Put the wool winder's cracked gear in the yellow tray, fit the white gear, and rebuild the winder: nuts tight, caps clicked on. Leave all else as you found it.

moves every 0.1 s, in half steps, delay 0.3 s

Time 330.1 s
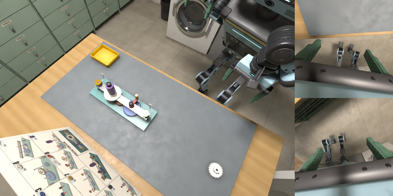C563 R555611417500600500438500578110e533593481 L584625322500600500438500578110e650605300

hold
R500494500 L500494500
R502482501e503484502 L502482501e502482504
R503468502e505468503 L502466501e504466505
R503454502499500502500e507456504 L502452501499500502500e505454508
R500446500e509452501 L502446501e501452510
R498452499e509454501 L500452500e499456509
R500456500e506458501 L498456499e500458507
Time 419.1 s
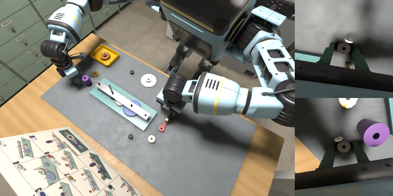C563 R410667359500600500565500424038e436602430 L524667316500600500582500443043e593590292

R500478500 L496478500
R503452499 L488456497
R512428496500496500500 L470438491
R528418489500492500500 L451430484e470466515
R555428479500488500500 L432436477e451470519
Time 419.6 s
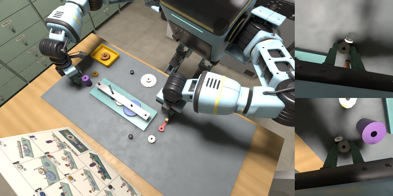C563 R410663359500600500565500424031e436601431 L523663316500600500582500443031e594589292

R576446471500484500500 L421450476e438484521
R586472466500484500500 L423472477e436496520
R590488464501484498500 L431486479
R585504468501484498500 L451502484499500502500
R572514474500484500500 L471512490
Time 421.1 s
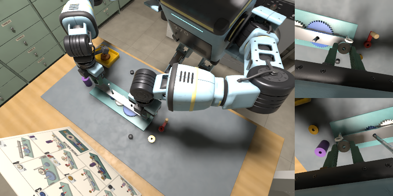C563 R443649347500600500582500443031e441591424 L498649308500600500582500443031e574584299

R499508502 L500508500
hold
hold
R500514500 L500514500
R501524498 L500524500
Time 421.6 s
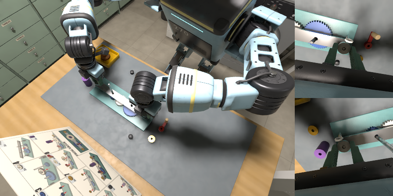C563 R442651347500600500582500443031e441592424 L498651308500600500582500443031e574585299

R501522498 L500524500
R500512500 L500512500
hold
hold
R500502500
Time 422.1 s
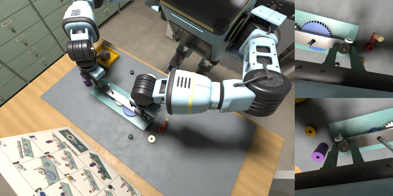C563 R443655347500600500582500443031e440594424 L498655308500600500582500443031e573587298

hold
R500502500500502500515 L499504502500500500515
R500502500500502500511 L499504502500500500511
L500502500
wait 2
R500490500 L500490500
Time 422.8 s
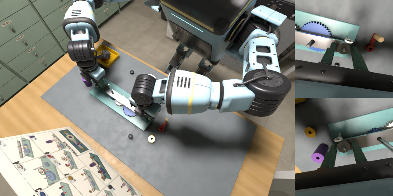C563 R443655347500600500581500442042e440594424 L498655308500600500582500443046e573587298

R500478500500496500500 L500478496500498500500
R499456502500478500500e505472503 L504462482500486500500
R496442507500458500500e503472507 L511456462500470500500
R491436518500436500500e498476515 L520474433500452500500
R483444532500420500500e491480530 L524504411500442500500
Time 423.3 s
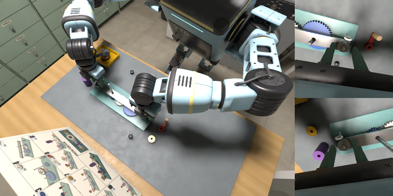C563 R443652347500600500583500445042e440593424 L498652307500600500583500444042e574586298

R476466547500412500500 L521536415500436500500
R471492560500412500500 L518552432500438500500
R469518563500410500500 L512554458498448499500
R472534558502410501500 L504542482498462499500
R477542545502410501500 L501524494500478500500e497502501
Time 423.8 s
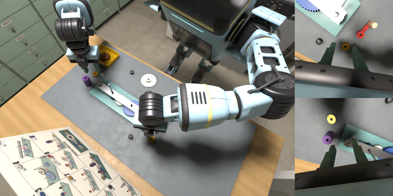C563 R438639355500600500600500509042e439587431 L503652288500600500600500490042e579586296

R486542531501414498500
R491536518501428498500
R495528509500446500500e497512510
R498514503500470500500e500498504
R499504502500490500500e500498500
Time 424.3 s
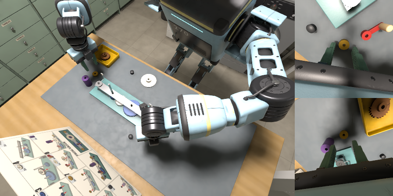C563 R432648367500600500563500578042e433594444 L504660284500600500599500514042e579589295

hold
hold
R500526500 L500514500
R500552500 L500528500
R499560502 L500528500
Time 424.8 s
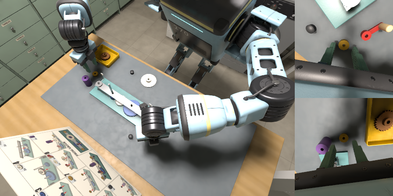C563 R432651368500600500547500589042e433596445 L504660284500600500599500514042e579590295

R500548500 L498514499
R499534502 L500506500
R500520500
R500508500
hold
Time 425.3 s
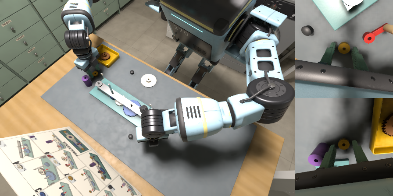C563 R432663368500600500547500588042e432601445 L504664284500600500599500514042e579592295

hold
R500500500500500500480 L500500500500500500480
hold
hold
hold
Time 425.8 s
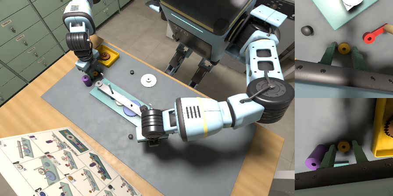C563 R432665368500600500547500588040e432602445 L504665284500600500599500514040e579592295

R500498500500496500500 L499496502500498500500
R501484498500480500493 L499474506500486500492
R503466495500458500504 L497448512500472500500
R508450486500436500500 L491428530500456500500
R513442475500420500500e507472476 L485420552500446500500
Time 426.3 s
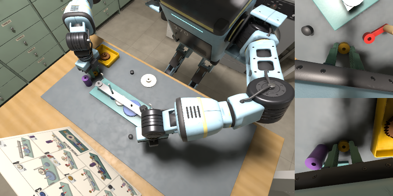C563 R432664368500600500544500590027e432602445 L504664285500600500599500516028e579592295

R519444460500412500500e511474460 L480428572500440500500
R526448450500412500500e518476448 L479444581500442500500
R529460445500412500500 L480466575501452498500
R528470442500410500500 L483484562501462498500
R526486450500410500500 L492512537500478500500
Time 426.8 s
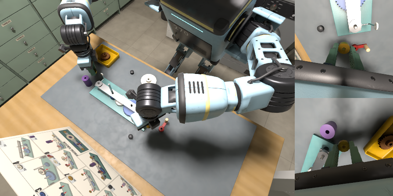C563 R435651361500600500479500598027e434597440 L501646297500600500582501558028e578581298

R522496457499414502500 L496530514
R513504471499428502500 L500526500
R509510482500446500500
R504508493500470500500
hold
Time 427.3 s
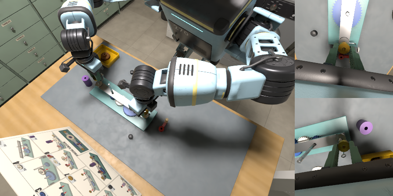C563 R442646348500600500415500552027e439595426 L498646308500600499566500575028e573577302

hold
R500498500500500500500 L500500500
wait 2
R498500499
R498502499 L503502499
R498510499 L503508499
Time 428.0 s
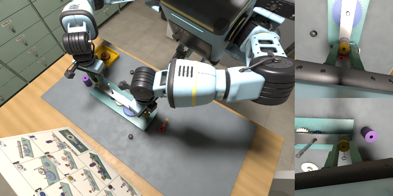C563 R443647347500600500406500535027e440596424 L498647308500600499567500575028e573577302

R500514500 L503514499
R500510500 L500512500
R499504502
hold
R500500500
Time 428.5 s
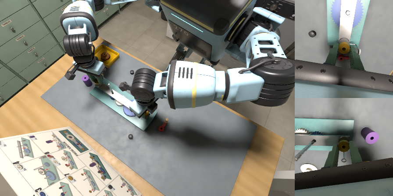C563 R442649347500600500406500535027e440597424 L498649308500600499567500575028e573578301

R500500500500504500500 L500500500500504500500
R500506500500522500500 L500506500500522500500
R500512500500546500500 L500512500500546500500
R500510500500576500500e500496500 L500510500500576500500
R500504500500600500500e502490501 L502504501501600498500e501516494
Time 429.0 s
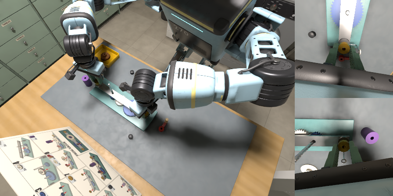C563 R442649347500600500407500538027e440598424 L498649308500600499569500573028e573579301

R498502499500612500500 L502502501501612498504
R498502499500616500500 L502502501501614498500
R498502499500616500500 L502502501500614500500e501516494
R498502499500616500500 L502502501500616500500
R497502501500616500500e500490500 L502502501501616498500
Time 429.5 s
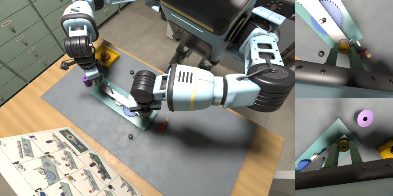C563 R442650347500600500465500594027e440597424 L498650308500600499600500499027e574583299

R497502501500620500500 L503502502501618498500
R497502501502622501500 L503502502500620500500
R497502501502620501500 L503502502498620499500
R497502501500620500500e503490499 L503502499499620497500e499512497
R499502502500620500500 L503502499499620497500
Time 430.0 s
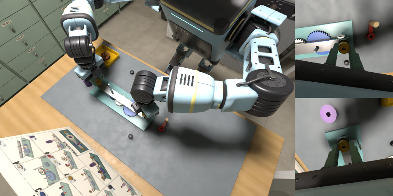C563 R442651347500600500567500575027e440595424 L498651308499600500547500412027e574587298

R500502500500622500500 L503502499501620498500
R500502500502622501500 L503502499501620498500e499512497
R500502500502622501500 L503502499500620500500
R500502500500622500500e504482500 L503502499500620500500
R500502500500622500500 L503502499498620499500e498508499
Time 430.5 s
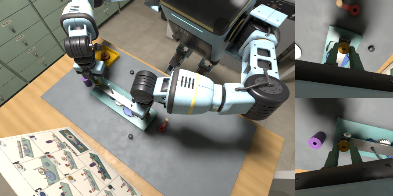C563 R442651347500600500596500473027e440593424 L498651308499600500441500419027e574591297

R500502500500620500500 L503502499498620499500
R500502500500620500500 L501502498498620499500
R500502500500620500500 L501502498500620500500
R500502500500622500500 L501502498500620500500e497508498
R500502500500622500500 L501502498498620499500
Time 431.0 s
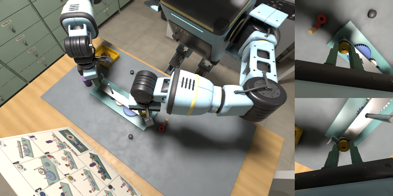C563 R443651347500600500517500402027e442589424 L498651308500600500401500517027e574594296

R500502500500620500500 L501502498498620499500
R500502500500620500500 L501502498500618500500e498506499
R498502499500586500500 L500502500500584500500
R498502499500536500500 L500502500498536499500
R498502499500508500500
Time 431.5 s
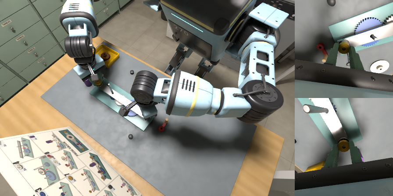C563 R443651347500600500419500442027e442586423 L498651308500600500472500596027e574597296

hold
R498502499500498500514 L500502500500500500514
R498502499500480500508 L500502500500482500508
R500498500500454500500 L500498500500454500500
R500494500500422500500e499502502 L498494499500422500500
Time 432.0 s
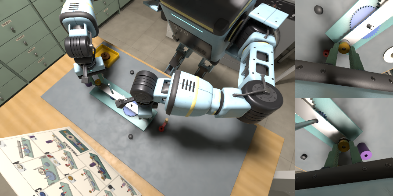C563 R443651347500600500406500466028e443585423 L498651308500600500498500600028e574597296

R501496498500396500500 L498494499500396500500
R501496498500384500500 L498496499500384500500e498486503
R500498500500382500500 L498500499500380500500
R500500500500380500500 L497500501500380500500
R500502500500380500500 L500500500500380500500e501486503
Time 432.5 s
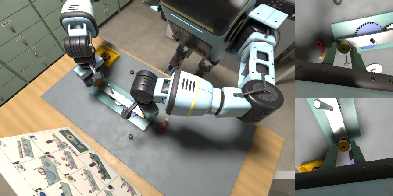C563 R443650346500600500445500416035e443586423 L498650308500600500439500579035e574596296

R498500499500380500500 L500500500500380500500
R500500500500382500500e498506503 L500500500500382500500
R500500500500380500500 L500500500500382500500
R500500500500380500500 L500500500500380500500
R500502500500380500500 L500502500500380500500
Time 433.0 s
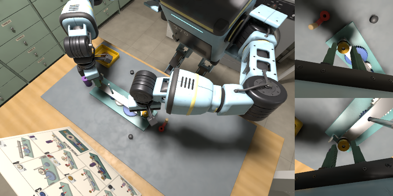C563 R443650347500600500550500413035e441590423 L498650308500600500402500480035e574593297

R500500500500382500500 L500500500500380500500e501488503
R500500500500380500500 L500500500500380500500
R500500500500380500500 L500498500499380502500
R500500500500380500500e499504502 L500500500500380500500e504480505
R500500500500380500500 L500500500500380500500
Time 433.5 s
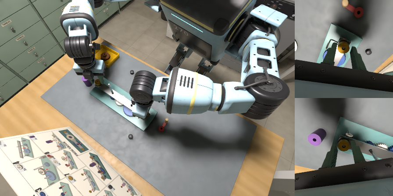C563 R442650347500600500600500506035e441593423 L498650308500600500474500403035e574590297

R500498500500382500500 L500500500500382500500
R500502500500382500500 L502500501500382500500
R500502500500380500500 L500500500500380500500
R502500501500380500500e500502500 L500500500500380500500e498480508
R500500500500382500500 L500498500500380500500
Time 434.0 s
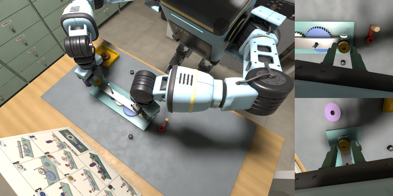C563 R442650346500600500539500592035e440595424 L498650308500600500575500434035e574586298

R500498500500382500500 L500498500500380500500
R500500500502380501500 L500500500500380500500
R498500499502380501500 L500500500500382500500e495476511
R500502500500396500500 L500502500500398500500
R502504501500420500500 L500504500500420500500
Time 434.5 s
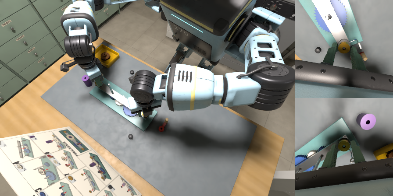C563 R442650346500600500435500576035e440597424 L498650308500600500592500538035e573582300

R500506500500450500500 L500504500500450500500
L500502500500480500500
R500500500500496500500
hold
R500500500500502500489 L500500500500502500489
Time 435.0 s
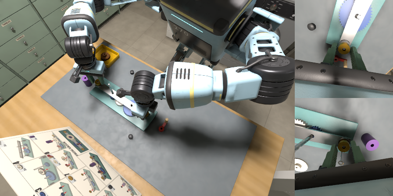C563 R442651346500600500401500513035e440599424 L497651308500600500544500590035e572577302

R500500500500534500500 L500500500500534500500
R500500500500580500500e501492503 L500500500500578500500
R500500500500608500500 L500500500500606500500
R502500501500614500500 L500500500500614500494
R502502501500616500500 L500500500500616500500
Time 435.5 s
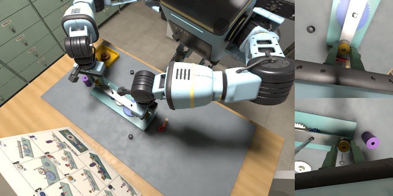C563 R442651346500600500404500530035e440599424 L498651308500600500559500581029e572578302

R502502501501618498500e501490498 L498500499500618500500
R500502500498620499496 L498500499500620500500e503514495
R500502500500620500500 L498500499500622500500
R500502500500620500500 L498500499500622500500
R500502500500620500500 L498500499500620500500
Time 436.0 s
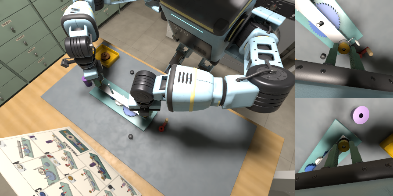C563 R442651347500600500480500598027e440597424 L498651308500600500599500488029e573584299

R500502500500620500500 L498500499500620500500e500514496
R500502500500622500500 L498500499500620500500
R500502500500622500500 L498500499500620500500
R500502500500620500500 L498500499502620501500e499510497
R500502500500620500500 L498500499502622501500
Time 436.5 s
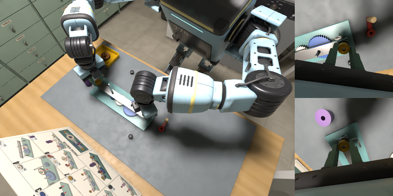C563 R442651347500600500579500561027e440595424 L498651308500600500532500405029e574588298

R500502500500620500500e503488499 L498500499499622502500
R500502500500622500500 L500500500500622500500
R500502500500620500500 L500500500502620501500
R500502500500620500500 L500500500502620501500e501504498
R500502500500622500500 L500500500500620500500
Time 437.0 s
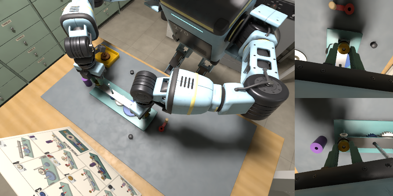C563 R443651347500600500589500455027e441593424 L498651308500600500428500430029e574591297

R500502500500622500500 L500500500500622500500
R500502500500620500500e505482499 L500500500500622500500
R500502500500620500500 L500500500500620500500
R501502498500620500500 L500500500500620500500
R501502498500622500500 L500500500500620500500e498504499
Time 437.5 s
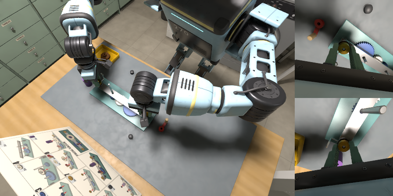C563 R443651347500600500498500400027e441590424 L498651308500600501406500534029e574594296

R501502498500622500500 L500500500500620500500
R501502498500594500500 L500500500500594500500
R501502498500546500500 L500500500500548500500
hold
hold
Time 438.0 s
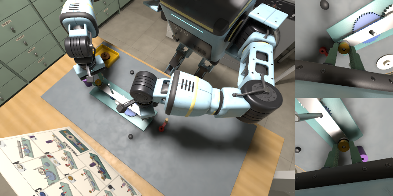C563 R443651347500600500410500456027e443586423 L498651308500600500487500599029e574597296

R501500498500472500515 L500498500500472500515
R501498498500442500508 L500496500500442500506
R498496499500412500500 L500494500500412500500e500486500
R497496501500390500500 L498496499500392500500
R500496500500382500500 L498498499500382500500
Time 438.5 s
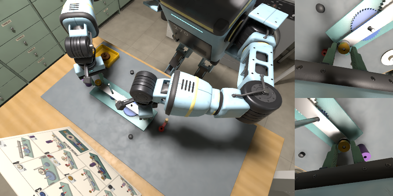C563 R443651346500600500411500454040e443586423 L498651308500600500485500599043e574597296

R500500500500380500500 L500502500500380500500e499492502
R500500500500380500500 L500500500500380500500
R500500500500382500500 L500500500500380500500
R500500500500382500500e497508501 L500500500500380500500e502486504
R498500499500380500500 L500500500500382500500
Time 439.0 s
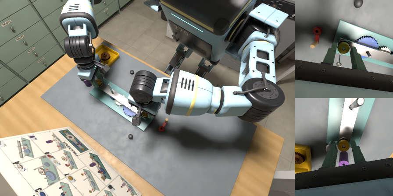C563 R443650346500600500493500400035e442589423 L497650308500600500408500539035e574595296

R500498500500380500500 L500500500500382500500
R500500500500380500500 L500500500500380500500
R500500500500380500500 L500500500500380500500e502482504
R500500500500382500500e499504502 L500500500500380500500
R500500500500380500500 L500498500499380502500
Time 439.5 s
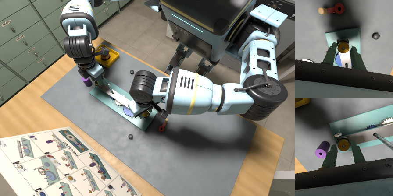C563 R443650347500600500586500449035e441592423 L498650308500600500424500435035e574592297

R500500500500380500500 L500500500500380500500
R500500500500380500500 L500500500500380500500
R500500500500382500500 L500500500500380500500
R500500500500382500500e499504502 L500500500500382500500e499480506
R500500500501380498500 L500500500500380500500
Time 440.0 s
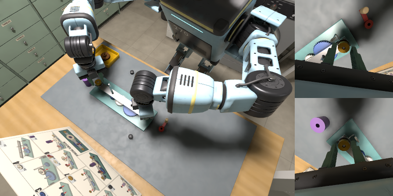C563 R442650347500600500584500554035e440594423 L498650308500600500525500403035e574588298

R500500500501380498500 L500498500500380500500
R500502500500380500500 L500500500500380500500
R500500500500380500500 L500500500500380500500
R500500500500380500500e500500500 L500500500500380500500e497478510
R500500500500380500500 L500500500500380500500
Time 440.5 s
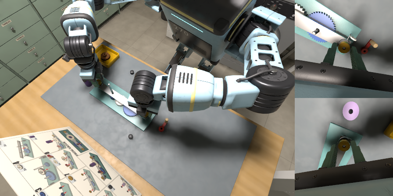C563 R442650346500600500489500599035e440597423 L498650308500600500598500480035e574584299

R500500500500384500500 L500500500500384500500
R500504500500404500500 L502504501500404500500
R500508500500428500500 L500506500500428500500
R500506500500460500500 L500504500500460500500
R500502500500486500500 L500500500500486500500
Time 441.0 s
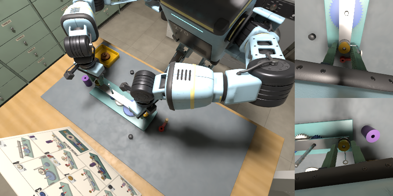C563 R442650346500600500407500537035e440598424 L498650308500600500564500577035e573579301

hold
hold
R500500500500548500489 L500502500500548500489e501504498
R500500500500594500500 L500502500500594500500
R500500500500612500500e501490503 L500502500500612500500
